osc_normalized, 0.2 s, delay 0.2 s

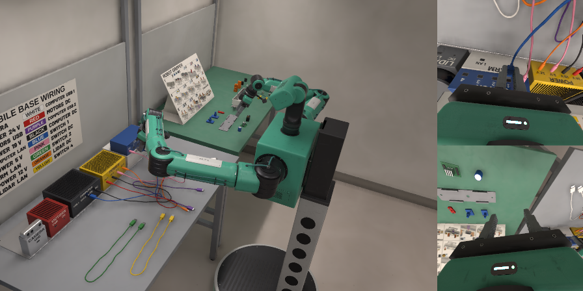R 435 -466 174, 39 13 -91, -32 95 0, 60. L 740 65 116, 32 0 -95, 0 100 0, 14. Base. Camera -150 1436 1178, 28 -80 -53, -92 -39 9

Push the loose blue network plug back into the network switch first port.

[0.000, 0.000, 0.000, 0.000, 0.000, 0.000, -0.10, 0.051, 0.001, -0.003, 0.001, -0.007, 0.000, 1.00, 0.000, 0.000, 0.000]
